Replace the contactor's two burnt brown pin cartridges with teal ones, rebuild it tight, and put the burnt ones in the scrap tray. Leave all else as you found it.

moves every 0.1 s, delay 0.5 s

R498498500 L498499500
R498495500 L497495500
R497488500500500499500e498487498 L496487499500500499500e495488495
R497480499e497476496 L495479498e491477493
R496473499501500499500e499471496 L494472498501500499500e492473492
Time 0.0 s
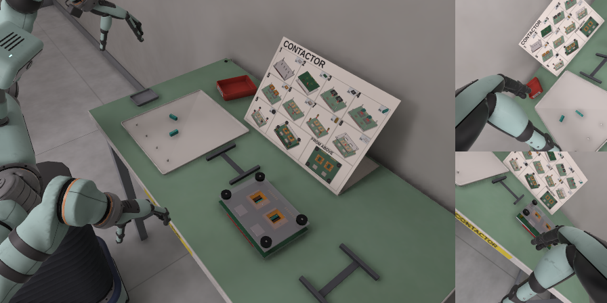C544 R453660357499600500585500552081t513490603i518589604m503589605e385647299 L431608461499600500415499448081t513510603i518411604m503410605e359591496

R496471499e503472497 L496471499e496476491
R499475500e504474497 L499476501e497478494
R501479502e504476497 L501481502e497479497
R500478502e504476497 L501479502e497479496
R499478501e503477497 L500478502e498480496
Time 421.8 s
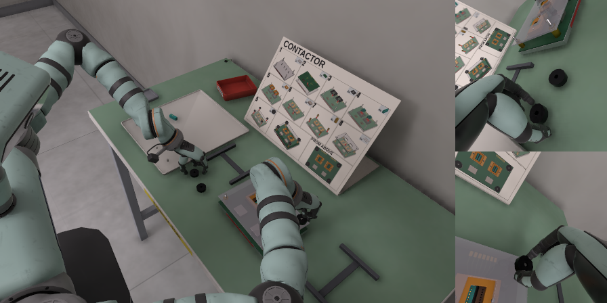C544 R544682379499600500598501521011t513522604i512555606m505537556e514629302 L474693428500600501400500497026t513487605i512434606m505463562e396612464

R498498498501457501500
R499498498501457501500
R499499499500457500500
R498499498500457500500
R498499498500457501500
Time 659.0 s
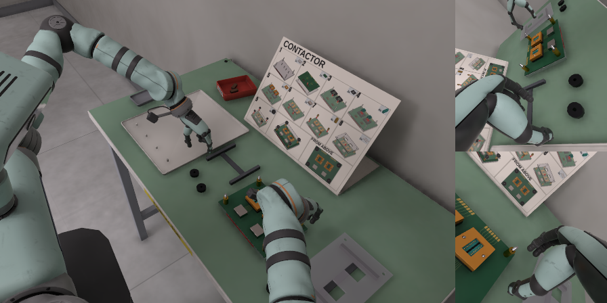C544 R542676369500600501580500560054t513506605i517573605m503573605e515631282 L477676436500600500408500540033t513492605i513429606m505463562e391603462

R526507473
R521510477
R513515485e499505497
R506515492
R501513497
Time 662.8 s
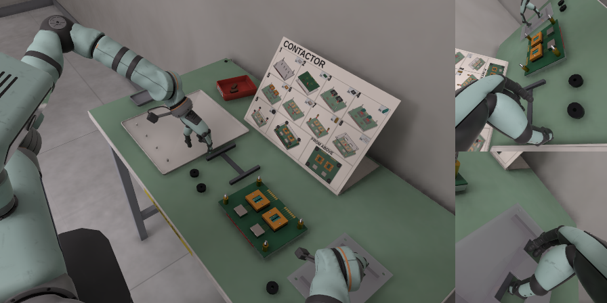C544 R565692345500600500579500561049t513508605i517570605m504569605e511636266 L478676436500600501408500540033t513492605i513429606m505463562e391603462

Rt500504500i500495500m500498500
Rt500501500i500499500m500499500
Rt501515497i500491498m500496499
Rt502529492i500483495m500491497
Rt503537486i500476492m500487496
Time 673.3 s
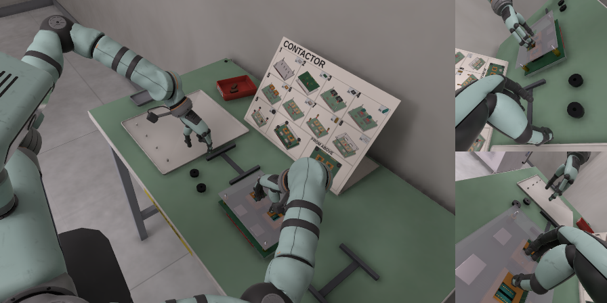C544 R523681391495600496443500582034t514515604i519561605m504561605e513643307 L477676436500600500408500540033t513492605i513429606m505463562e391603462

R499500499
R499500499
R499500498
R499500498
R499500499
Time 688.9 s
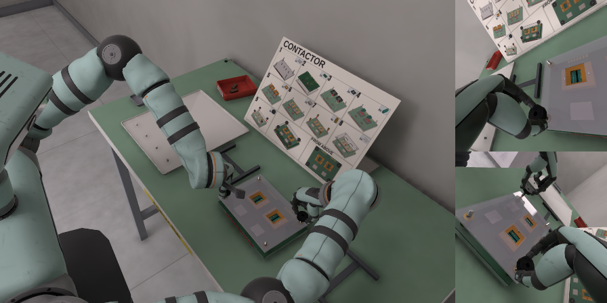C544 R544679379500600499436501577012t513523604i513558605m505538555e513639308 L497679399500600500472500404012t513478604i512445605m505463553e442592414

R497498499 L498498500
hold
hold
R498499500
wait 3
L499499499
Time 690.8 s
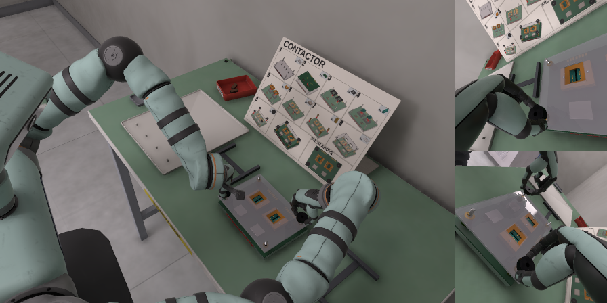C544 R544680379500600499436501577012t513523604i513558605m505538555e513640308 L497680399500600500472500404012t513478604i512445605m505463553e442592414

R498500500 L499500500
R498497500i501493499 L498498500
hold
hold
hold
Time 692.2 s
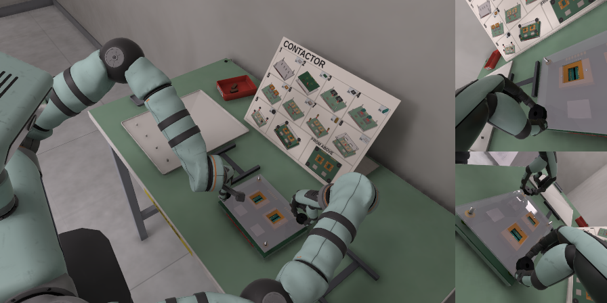C544 R544681379500600499436501577012t513523604i513558606m505538555e513641308 L497681399500600500472500404012t513478604i512444605m505463553e443593414

R499498500501548499500t501510497i501488497 L498499499499548500500
R499498500501549500500t501511497i501487497 L498499499499548499500
R499498500501548500500t501512496i501486496m500500499 L498499499499548499500e477514532
R499498499501545499500t501511497 L498499499499546500500e482507521
R500498499501543499500 L498499499499543500500e488505514
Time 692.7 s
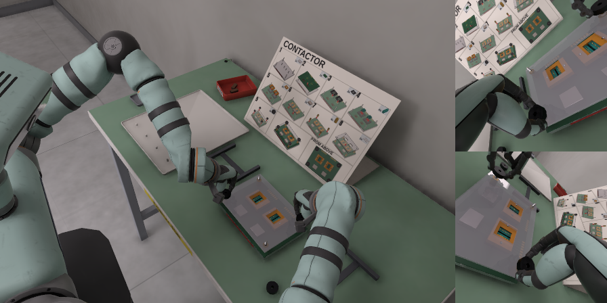C544 R543681379500600498482502598012t512524604i513558605m505538555e514642294 L497681399499600501429499430012t513478604i512444605m505462552e437595427

R500498499500541499500t500511497 L498499499499541500500e492515513
R500498498500540499500 L499499499499539499500e493538519
R499498499500540499500 L499499500499540499500e496552519
R499498498499543500500 L498499500499544500500e504551509
R500498498499543500500 L498499499499543500500
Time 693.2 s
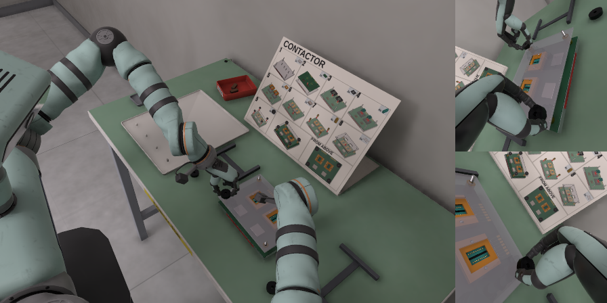C544 R543681380499600499566501575010t514525604i513558605m505538553e515634288 L497681398499600501401499513012t512477604i512444605m505462552e425602446

R499498498499535499500 L498499499499534500500
R498498497499523499500t498511497i502487497 L498499498499523500500
R498498497500511500500 L499499498500512500500
hold
Rt497511497i501486496
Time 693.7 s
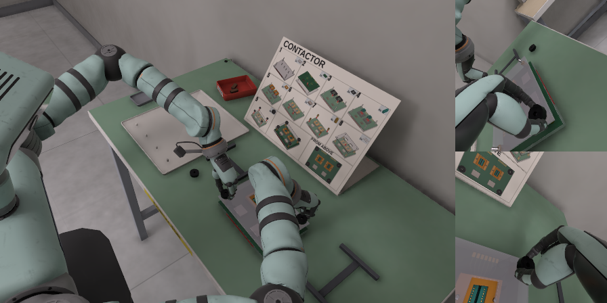C544 R543681380499600501600500506010t515525604i513558605m505538553e515630303 L497681398500600501440499580012t512478605i512444605m505462552e422620453

hold
R499498498500500500500
hold
R498498498
hold
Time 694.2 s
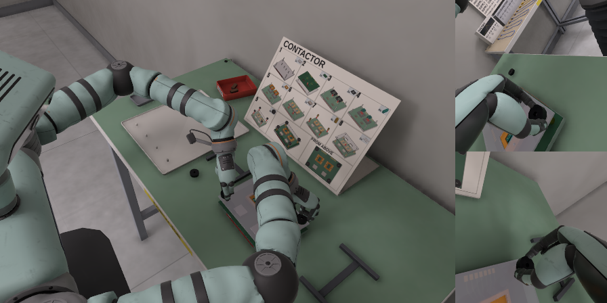C544 R543681380500600501595500469010t515524604i514557605m505538553e512627313 L496681398501600500473500596012t512478605i512444605m505462552e426628451

Rt498509497i501490497 Lt501490497i502511497
Rt499503499i500497499 Lt500496499i500504499
Rt500499500i500501500 Lt500501500i500499500
Rt500499500i500501500 Lt500501500i500498500
Rt500498500i500501500 Lt500501500i500498500
Rt499498500i500502500 Lt500502500i500498500
Rt499493500i500505500m500500501 Lt500505500i500495500m500501502
Rt499493500i500506500m500499505 Lt500506500i500495500m500501505
Rt499495500i500503500m500500505 Lt500504500
Rm500500505 Lm500500505
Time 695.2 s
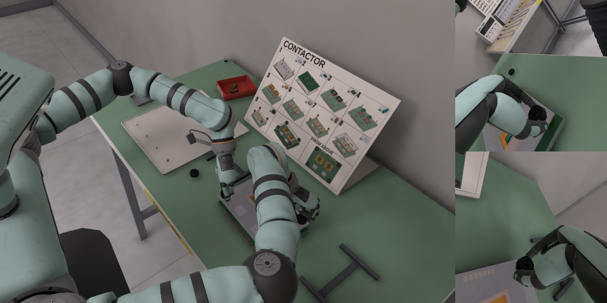C544 R543681380501600501595500468014t514522604i513559605m505538553e512627313 L496681398501600500473500596016t512480605i512442605m505462552e426628451

R499498499500498500500i500499500m500500505 L499498500500498500500m500500505
R499498499500490500500 L499498500500490500500
R498499499500480500500 L499498499500480500500t500499500m500500503
R498499499500469500500m500500501 L499498499500469500500
R499499499500461500500 L498499500501461500500
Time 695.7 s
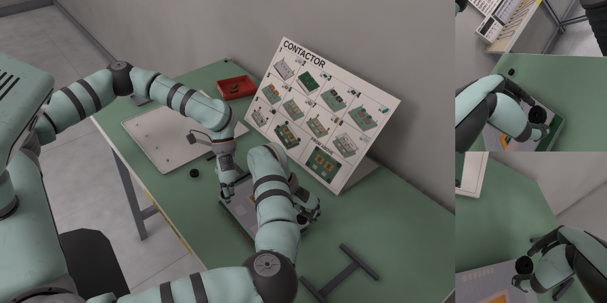C544 R543681380500600501595500468023t513515605i513565605m505537558e512627313 L496681398501600500473500596023t512485605i512437605m505463557e427628451

R499499498500459500500 L499498499501459500500e496459495
R499498498500459500500 L499498499500460500500
R499499498500458501500 L498498499500459500500
R499500499500458501500 L499498499500458500500
R500499500501458500500 L500498500500457499500
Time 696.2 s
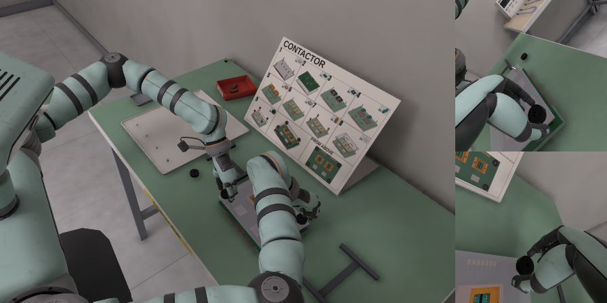C544 R543681380500600500600500505023t513515605i513564605m505537562e514630305 L497682398500600501439499580022t512485605i512437605m505463562e423623453

R500498500501457500500 L500499500500457499500
R499498499501457501500 L500498500501457500500
R499498499500458501500 L500498500501457500500
R500498500500458501500 L500498500501457500500e525485462
R499499500500457501500 L499499500501457500500
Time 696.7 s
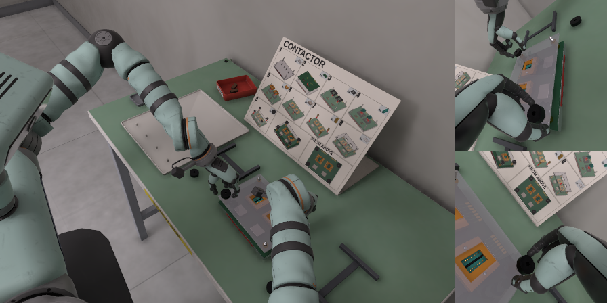C544 R543681379500600499566501575023t513515605i513564605m505537562e515635290 L496681398499600500401498513022t512485605i512437605m505463562e423605448

R498499500501457500500 L499499500502457501500
R498498500500459500500 L499498500501458501500
R498498500500467500500 L498498500501466501500
R498498501500476499500 L498498500501476501500
R498498501499487499500 L498498499501487500500
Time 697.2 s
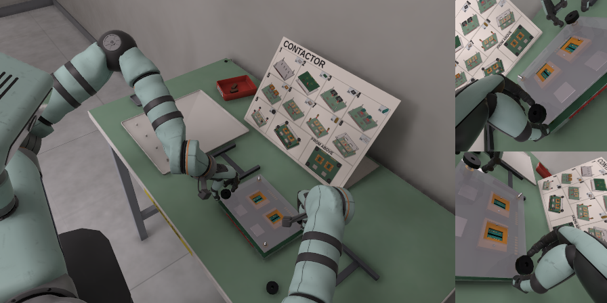C544 R544681379500600499490501600023t513515605i513564605m505537562e515640291 L497681399499600499423499437022t512485605i512437605m505463562e434599434

L498498499500496500500
R498498499
hold
hold
hold
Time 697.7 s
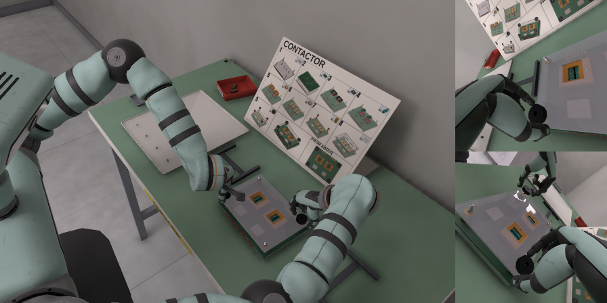C544 R544681380500600500434500575023t513515605i513564605m505537562e512641310 L497681399499600500475500403022t512485605i512437605m505463562e443594415

Rt500505500i500495500 Lt500495500i500505500
hold
Rt500505500i500495500 Lt500495500i500505500
Rt500504500i500495500 Lt500495500i500505500
Rt500504500i500495500 Lt500495500i500501500
Rt500504500i500499500 Lt500495500
Rt500501499i500498499 Lt501497499i501505499
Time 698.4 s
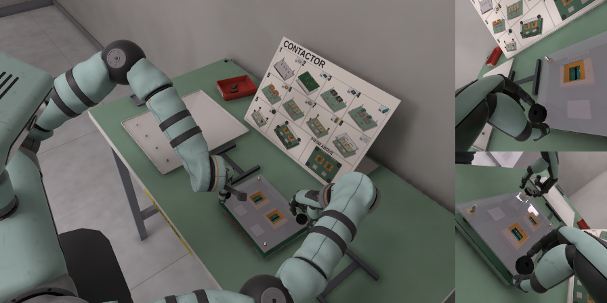C544 R544681379500600500433500575018t513518605i513560605m505537562e512641310 L497681399499600499475499403018t512482605i512440605m505463562e443595415

Rt500506498i500492498m500500499 Lt501493498i501511498m500500498
Rt500511497i501487496m500500497 Lt501488496i502515496m500500497
Rt501513497i502485496 Lt501487496i502515496
R498498499500504500500m500500497 L499498500500504500500t501486496i502515496m500500497
R498498499500514500500m500500497 L499498500500514500500
R498498500500525500500 L498499500500525500500i502514496m500500497
R499498500500535500500m500500497 L498498500500534500500
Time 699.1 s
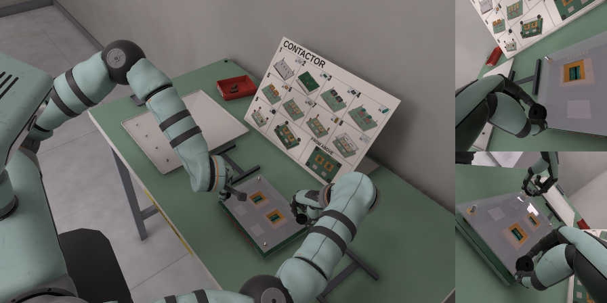C544 R544681380500600499433500575012t513522604i513557605m505537561e512641310 L497681399499600499475499403012t512477605i513443605m505463561e443595415

R499498499500541500500 L498498500500540500500
R498498499501542499500 L498499499499542499500m500500498
R498498499501542499500m500500498 L498499499499543499500
R499498499501543500500 L498498499499543500500
R499498499501543500500 L499498499499542500500m500499498
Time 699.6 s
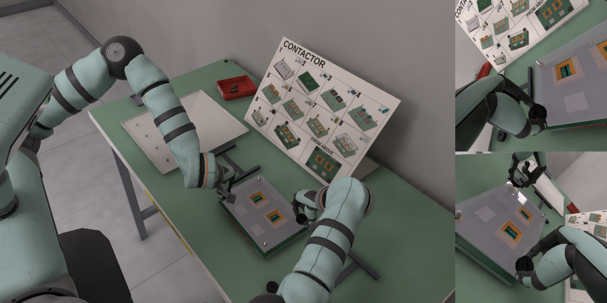C544 R544681380500600499464501593011t513522604i513556605m505537556e514642299 L497681399498600500443499418011t513477604i512444605m506463556e439596424

R498498499501543500500m500501499 L499499500499542500500
R498498499501542500500 L498499499499543500500e484508517
R499498499500541500500 L498499499499542500500e490505510
R499498499500541499500 L499499499499540500500e494518511
R498498499500542499500e500490531 L499499500500541499500e496537514
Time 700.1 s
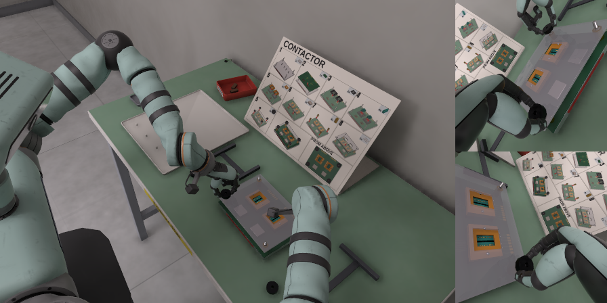C544 R544681379500600499536501593011t513523604i513556605m505537554e515638287 L497681399499600501403499477011t513477604i512443605m506463554e430602441

R498498499500542500500 L499498500500542499500
R498498499499543500500 L499499499499543500500
R498498499499539500500 L499499499499540500500
R499498499499529500500 L499499498499531500500
R498497499499519500500 L498499498500520500500
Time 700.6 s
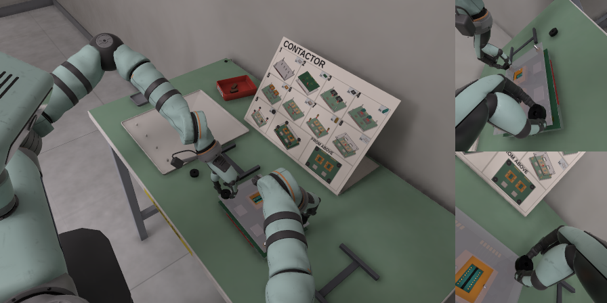C544 R544681379500600501595500532012t513523604i513556605m505538553e515631297 L497681399500600502420499560012t513477604i512443605m506462553e421613452

R498498499499509499500 L498498498501509500500
hold
R498497499500500500500
L499499499500500500500
hold
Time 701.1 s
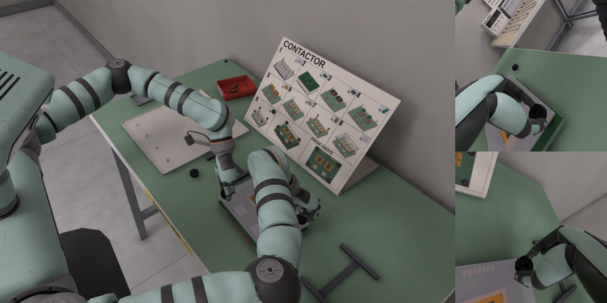C544 R543681379500600501596500471012t513523604i513556605m505538553e513626312 L497681399501600500471500596012t513477604i512444605m506462553e426628451

hold
Rt501508498i501492498 Lt500492498i502509498
Rt500501500i500499500 Lt500499500i500502500
Rt500499500i500501500 Lt500501500i500499500
Rt500498500i500501500 Lt500501500i500498500
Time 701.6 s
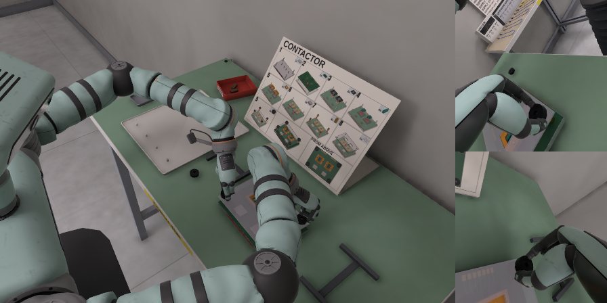C544 R543681379500600500595500469012t513523604i513556605m505538553e512626313 L497681399501600500473500596012t513477604i512444605m506462553e426628451

Rt500498500i500501500 Lt500502500i500498500
Rt500497500i500502500 Lt500502500i500497500
R499499499t500495500i500505500m500499503 L499498499t500506500i500495500m500501503
Rt500495500m500500505 Lm500500505
Rm500500505 Lt500504500m500500505
Rm500500505 Lm500500505
Rm500499504 Lm500501504
Rm500499503 Lm500501504
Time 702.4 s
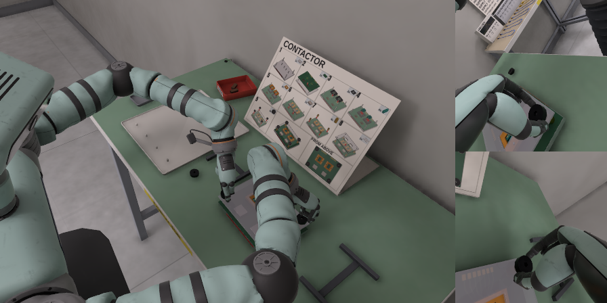C544 R543681379500600500595500469018t513518604i513561606m505538554e512626313 L497681398500600500473500596018t513481605i512439606m506462553e426628451

R499498499500497500500m500500502 L499499499500496500500
R499498499500487500500 L499499499500487500500
R499499499500476500500 L498498500500477500500e491486506
R499498499500467500500 L499498500501467500500
R499498499500461500500 L499499500501460500500
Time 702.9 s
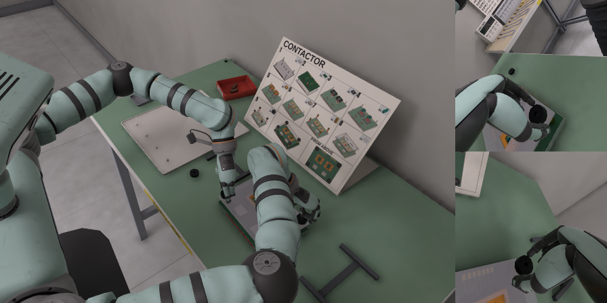C544 R543681379500600500595500469022t512515604i513564606m505537561e512626313 L497681398500600500473500596023t513485605i512436606m506463561e426628451

R499499498500459500500 L499499499500459500500
R499499498501459500500 L498498499500460500500
R500499499501459501500 L498498499500460500500
R500498499500459501500 L499498499500459499500
R500498500501459500500 L500498500501458499500
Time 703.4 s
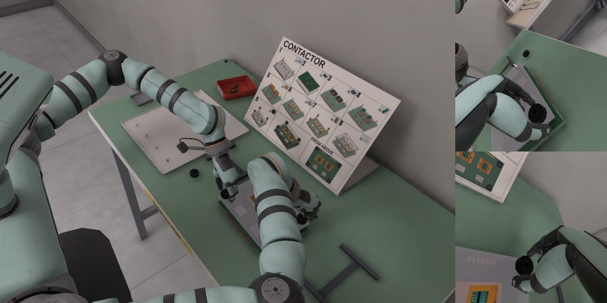C544 R543681379500600499598500518023t513515604i513564606m505537562e515630301 L497682399499600501430499571023t513485605i512436606m506464562e422617453

R499498500501458500500 L500498500501457499500
R499498499500457501500 L500498499501457500500
R500499499500458501500 L500498499501457500500e525486466
R499498500501458501500 L499498500501457500500e524484461
R499498500501457500500 L499498500501457500500
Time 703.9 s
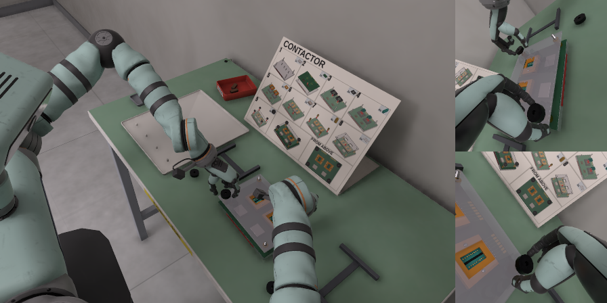C544 R544681379500600499563501578023t513515604i513564606m505537562e515634289 L496682399499600500400499509023t513485605i512436606m506464562e424605448

R499498500500457500500 L499498500501457501500
R498497500499460500500 L499497499501459501500
R497498500499468500500 L498498499501468501500
R497498500500479499500 L497498499501479501500
R497498500499489499500 L498498499501489500500
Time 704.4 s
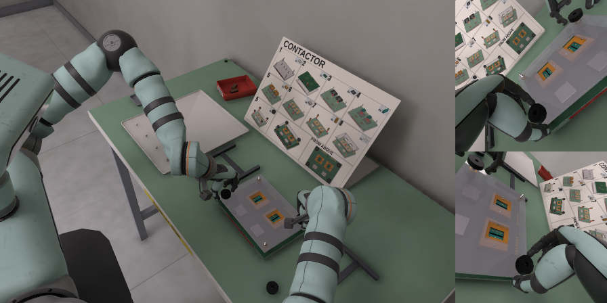C544 R544681379500600500479500598023t513515604i513564606m505537562e515642294 L497682399500600499431499428023t513485605i512436606m506464562e437597429

R498498500
hold
L498499500
Rt500504500i499496500 Lt500496500i500504500
Rt500505500i499494500 Lt500495500i500506500
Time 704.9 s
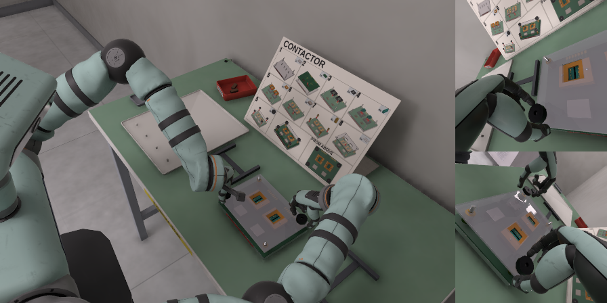C544 R544681379500600500433500575023t513515604i513564606m505537562e513641309 L497681399499600500475500403023t513485605i512436606m506464562e443594414

Rt500505500i500494500 Lt500495500i500506500
Rt500505500i500493500 Lt500495500i500506500
Rt500504500i500498500 Lt500496500i500501500
Rt500504500 Lt500496500
Rt500501500i501495499 Lt500497499i501507498
Rt500505499i501489498 Lt501492498i502513497m500500498
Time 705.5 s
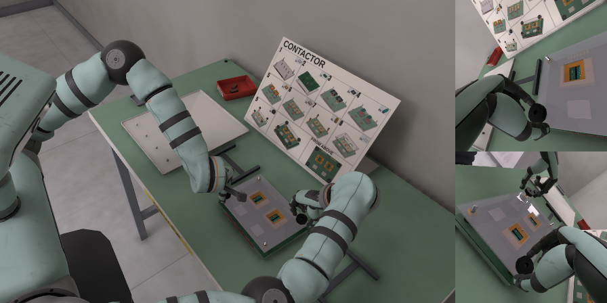C544 R544681379500600499433501574019t513518605i512561606m505537562e513641310 L497681399499600500475500403019t513482605i512439606m506464562e443594414

Rt501510497i502484496m500500497 Lt501488496i502517495m500500497
Rt501513496i502482495 Lt501487497
R498499499500502500500i503484495 L499498499500502500500i502515496m500500497
R498498499501511500500m500500497 L499498499500511500500t501487497m500500497
R499498499501522500500e503501477 L499498500500522500500
R499499499500532500500m500500497 L499498500500532500500m500500497
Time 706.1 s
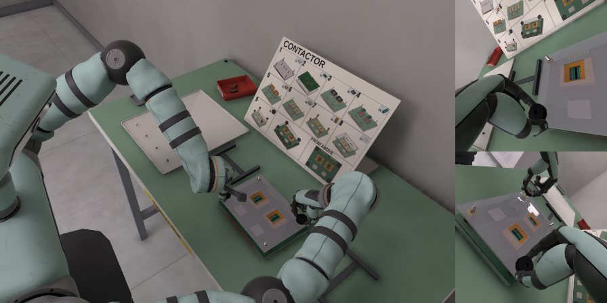C544 R544681379500600499433501574012t513522605i512557606m505537562e513641310 L497681399499600500475500403013t513478604i513443605m506463561e443594414

R499499499500539499500 L498499500499539500500
R499499499500542499500m500500498 L498499500499542500500
R499499499501543500500 L499499499500542500500m500500498
R500499499501543500500t504513497m500500498 L499499499500542500500
R500499499501543500500 L498499499499543500500
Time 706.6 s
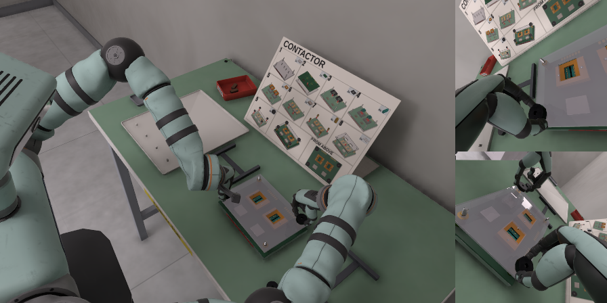C544 R544681380500600499453501588011t512523604i514556606m506537557e514641299 L497681399499600500453500412012t513478604i513444605m506463557e440595422

R499499499501543500500 L498499500499543500500m500499499
R499499499501543499500m500501498 L498499500499542500500
R498499499500542499500 L498499500499541500500
R498499499500541500500 L498500500499541500500
R498499499500542500500 L499500500499541500500e495529513
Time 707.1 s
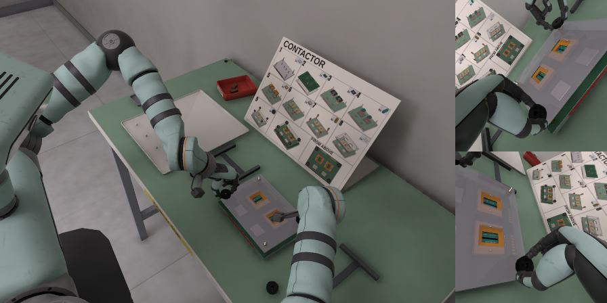C544 R544681379500600499523501597011t512523604i514556606m506537555e515636288 L497681399499600501406499465011t514477604i512444605m506463554e431601439

R498499499500543499500 L499499499499541500500e500544513
R498499500499543499500 L499499499499543501500t499488497e506545505
R498499500499541500500 L498499499499542501500e512538497
R498499499500533499500 L498499498498533500500e513526492
R498499499499523499500 L498499498499522501500e512516492
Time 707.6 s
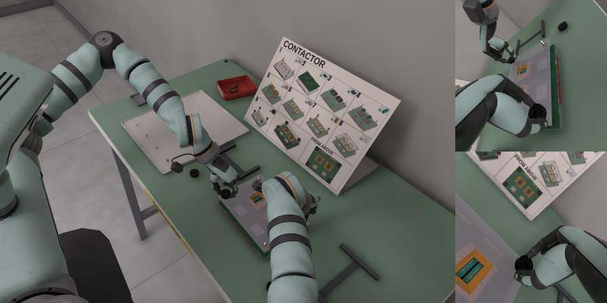C544 R544681379499600500586501551011t514523604i514556606m506538552e515630293 L497681399500600502410499543012t514477604i512443606m506462553e422607450

R498498499499512500500 L498499498500512501500e509508494
Le504504497
hold
hold
R498499500
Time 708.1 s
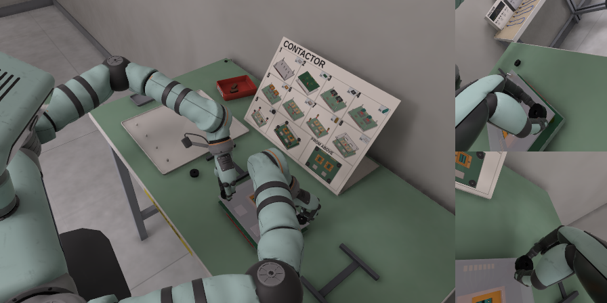C544 R543681379500600501597500475012t514523604i514556606m506538552e513625312 L497681399501600500466500594012t514477605i512443606m506462553e426627451

hold
Rt500506498i500492498 Lt500494498i501507498
Rt501500500i500499500 Lt500499500i500499500
Rt500499500i500501500 Lt500501500
Rt501498500i501501500 Lt500501500i500498500
